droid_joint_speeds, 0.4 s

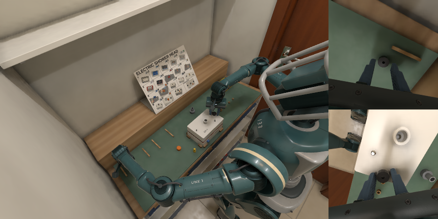R joints 89 30 -92 111 -91 87 -43, 397 -73 132, 0 0 -100, 83 55 0, 34. L joints 75 58 -83 54 -93 81 98, 520 518 50, -1 0 -100, 98 20 -1, 35. Torso joints 380. Base. Camera 48 534 936, 56 -38 -74, -66 -74 -13

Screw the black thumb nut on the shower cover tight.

[0.02, 0.00, -0.03, 0.00, 0.02, -0.02, -2.20, 0.69, 0.00, 0.00, 0.00, 0.00, 0.00, 0.00, 0.00, 0.68, 0.000, 0.000, 0.000, 0.000]
